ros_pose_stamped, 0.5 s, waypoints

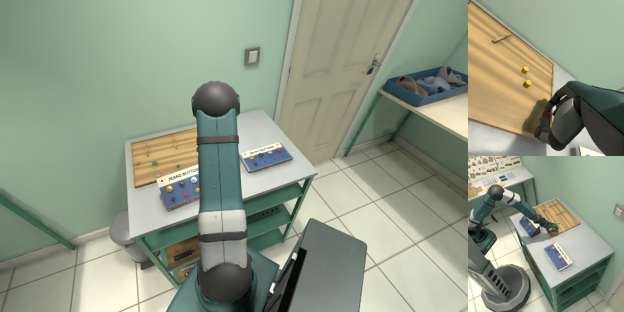R 401 -471 25, 0 0 -100, 56 -83 0, 5, tips 18 32 106, 18 60 107, 7 44 69. Base. Head -60 46. Camera -20 103 748, 35 -60 -72, -87 -50 0
pose: {position: {x: 0.4008, y: -0.4708, z: 0.0245}, orientation: {x: -0.955, y: -0.295, z: 0.000, w: 0.000}}
gripper: {position: 0.0047}
thumb: {thumb_x: 0.0177, thumb_y: 0.0321, thumb_z: 0.1063}
index: {index_x: 0.0181, index_y: 0.0599, index_z: 0.1074}
middle: {middle_x: 0.0067, middle_y: 0.0437, middle_z: 0.0694}
base: {forward: 0.0000, left: 0.0000, turn_left: 0.000}
head: {pan: -1.049, tilt: 0.800}

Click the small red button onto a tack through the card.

pose: {position: {x: 0.3128, y: -0.5020, z: 0.0543}, orientation: {x: -0.975, y: -0.220, z: 0.000, w: 0.001}}
gripper: {position: 0.0023}
thumb: {thumb_x: 0.0174, thumb_y: 0.0330, thumb_z: 0.1055}
index: {index_x: 0.0181, index_y: 0.0574, index_z: 0.1064}
middle: {middle_x: 0.0066, middle_y: 0.0436, middle_z: 0.0692}
base: {forward: -0.0003, left: 0.0000, turn_left: 0.000}
